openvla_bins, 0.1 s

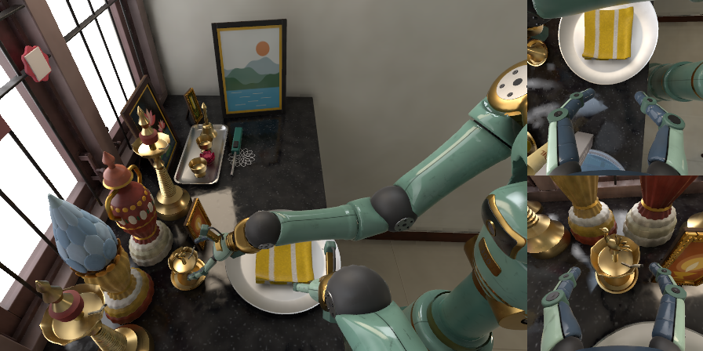R -139 167 620, -80 40 43, 1 -72 69, 70, tips 0 -41 97, 0 40 98. L 85 182 491, -9 30 95, 99 12 6, 40, tips 0 25 96, 0 -25 97. Camera 644, -1 -69 -72

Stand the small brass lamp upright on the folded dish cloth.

123 131 131 128 128 128 229 128 125 127 128 132 127 128 128 128 128 128 128 123 128 128 128 128 128 128
